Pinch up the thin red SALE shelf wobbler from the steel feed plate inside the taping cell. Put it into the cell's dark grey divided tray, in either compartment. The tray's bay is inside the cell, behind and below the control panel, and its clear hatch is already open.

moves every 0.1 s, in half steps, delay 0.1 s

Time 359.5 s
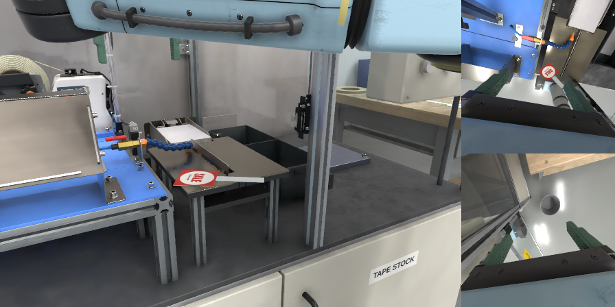C520 R686516466500600500589500545110e718485403 L462511397500600500589500545110e465488329

hold
L502502500500498500500
L504504500500496500495
L508510499500494500500e498496494
L512516497500490500494e497494488
L519522493500484500500e495496482
L523526494500480500493e496494480
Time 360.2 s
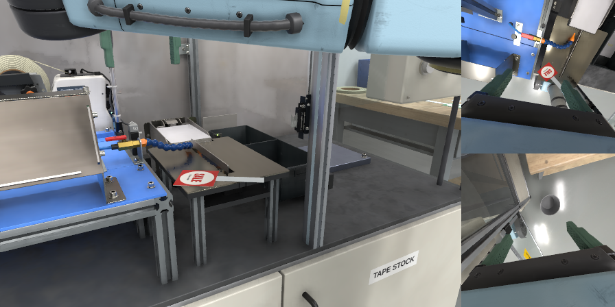C520 R686516466500600500589500545110e718485403 L464514396500600500587500550099e465487328

L527532494500478500500e495502482
L531536492500476500492e495510484
L533540492500472498500
L535542491500470498491
L537544491500468500500
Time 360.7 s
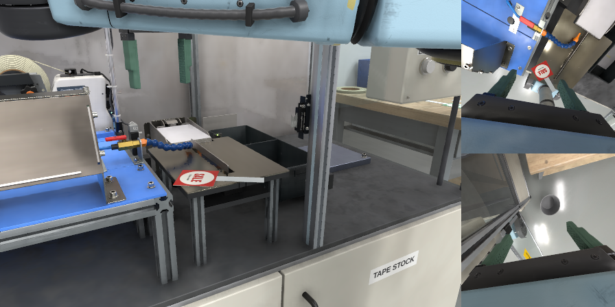C520 R686516466500600500589500545110e718485403 L471522395500600500574500567084e464488324

L537546491500468500491
L539546493500468500500
L539544493500468500492
L539544491500468498500
L537544491500468498493
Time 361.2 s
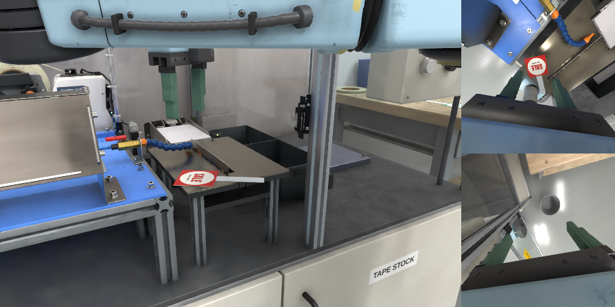C520 R686516466500600500589500545110e718485403 L482535392500600500551500586058e463493322

L535542493500470500500
L533540494500472500494
L531536492500474500500
L527532492500478500496
L523528494500482498500
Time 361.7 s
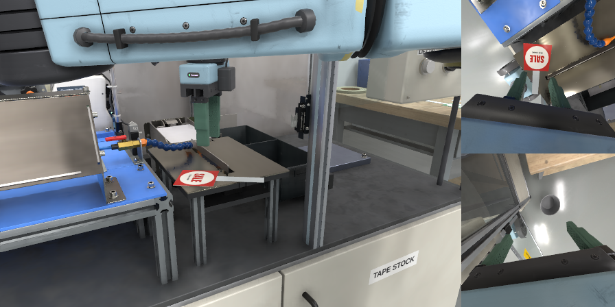C520 R686516466500600500589500545110e718485403 L491546390500600500525500597045e463498321

L520524498500484498500
L516518497500488500500
L510512499500492500500e500500502
L504506498500494500500e500494502
L502500500500498500500
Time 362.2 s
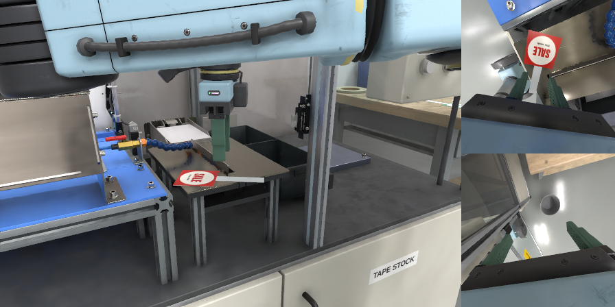C520 R686516466500600500589500545110e718485403 L496552389500600500512500599041e463500322

L500498500
hold
hold
L500504500
L500508500
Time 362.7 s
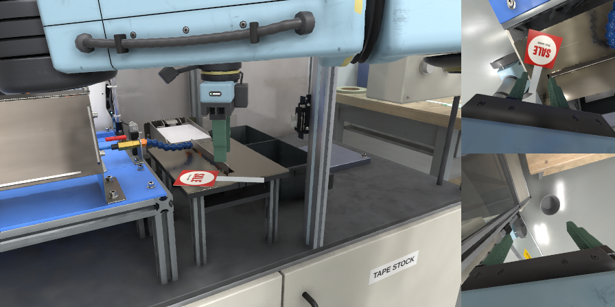C520 R686516466500600500589500545110e718485403 L496552389500600500511500599041e463499322

L502510498
L502512498
L502512498
L500512500
L500512500
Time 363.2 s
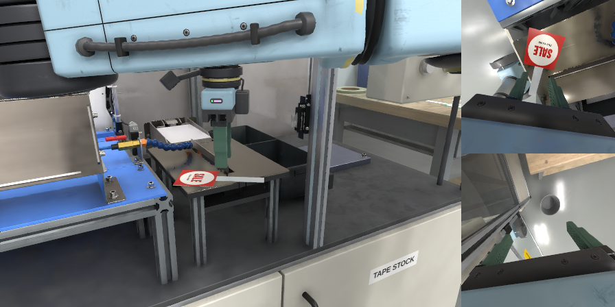C520 R686516466500600500589500545110e718485403 L496554389500600500511500599041e463501322

L500512500
L502510500
L502510500
L502512498
L500510498
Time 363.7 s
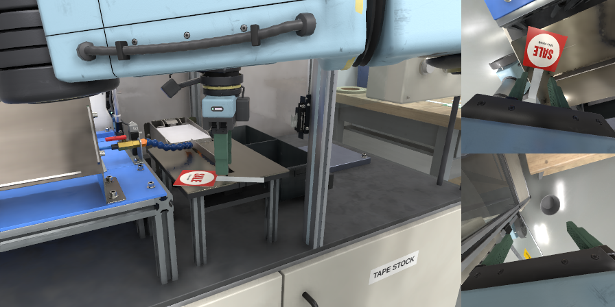C520 R686516466500600500589500545110e718485403 L497558389500600500511500599041e464502322

L500510500
L500510500
L500508500500502500500
L500506500
L500508498
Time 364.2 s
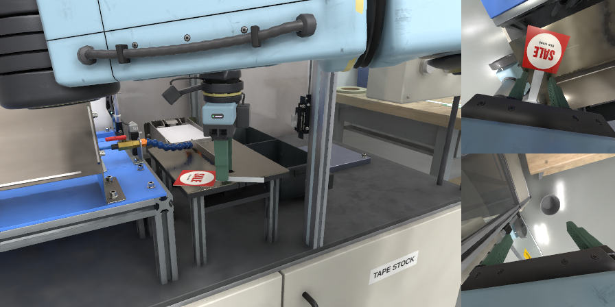C520 R686516466500600500589500545110e718485403 L497560389500600500512500599041e464503322

hold
L500504500
hold
L500504500
hold
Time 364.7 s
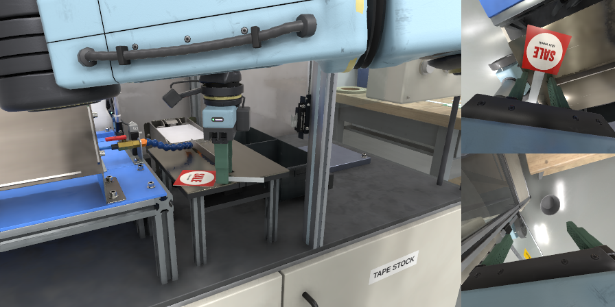C520 R686516466500600500589500545110e718485403 L497561389500600500512500599041e464503322

L500502500
L500502500
hold
L500502500
L500502500
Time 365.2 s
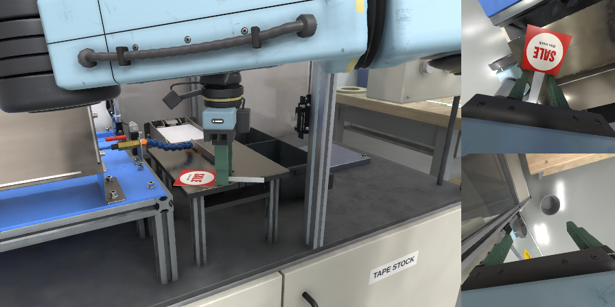C520 R686516466500600500589500545110e718485403 L497562389500600500512500599041e464504322

L502504500
hold
L500500500
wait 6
L500502500
hold
L500504500
L500504500500500500497
hold
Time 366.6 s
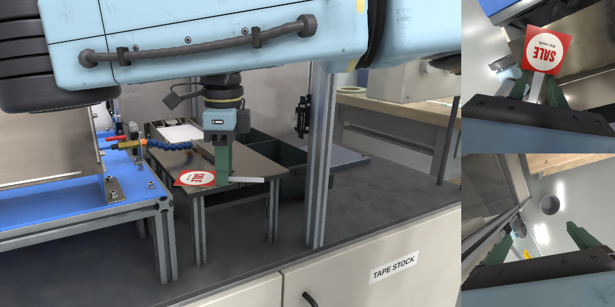C520 R686516466500600500589500545110e718485403 L497562389500600500512500599041e464504322

hold
L500504500500500500497
hold
L500504500500500500497
hold
